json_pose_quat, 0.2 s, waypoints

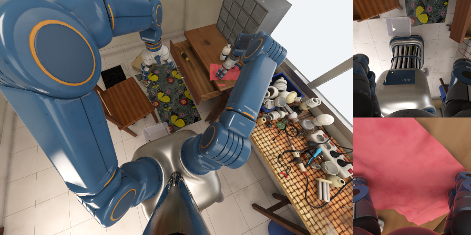R 472 -570 154, -1 2 -100, -26 97 2, 115, tips 0 -76 114, 15 70 118, -15 69 118. L 438 -88 387, 0 0 -100, 0 -100 0, 115, tips 0 72 116, 15 -71 117, -15 -71 117. Camera 32 -20 813, 34 -13 -93, -36 -93 0
{"right": {"position": [0.472, -0.570, 0.154], "rotation": [0.002, 0.131, -0.991, -0.009], "gripper": 0.115, "thumb": [0.000, -0.076, 0.114], "index": [0.015, 0.070, 0.118], "middle": [-0.015, 0.069, 0.118]}, "left": {"position": [0.438, -0.088, 0.387], "rotation": [0.000, 1.000, 0.000, 0.000], "gripper": 0.115, "thumb": [0.000, 0.072, 0.116], "index": [0.015, -0.071, 0.117], "middle": [-0.015, -0.071, 0.117]}}

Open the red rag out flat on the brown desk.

{"right": {"position": [0.470, -0.566, 0.148], "rotation": [0.004, 0.131, -0.991, -0.018], "thumb": [0.000, -0.072, 0.115], "index": [0.015, 0.071, 0.117], "middle": [-0.015, 0.070, 0.117]}, "left": {"position": [0.439, -0.088, 0.387]}}
